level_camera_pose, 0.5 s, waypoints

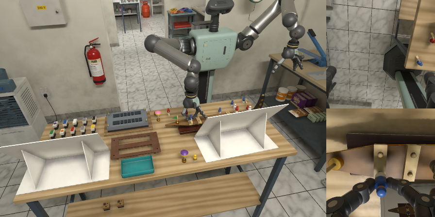R 136 746 949, 3 100 0, 96 -3 28, 11, tips 0 -15 144, 23 78 145, 0 14 146, -23 83 143. L 748 584 1201, 0 100 0, -98 0 -20, 126, tips 0 76 145, 23 -102 129, 0 -74 147, -23 -102 129. Base. Camera 850, -2 58 81, 100 3 0
R534687487503600500596497528011t500500500i500500500m500500500r500500500 L687646550500600500402500480126t500500500i500500500m500500500r500500500 B500500500

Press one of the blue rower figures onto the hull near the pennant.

R534688487503600500596497528000t500527485i500501500m500461475r500505497 Li500499499r500499499
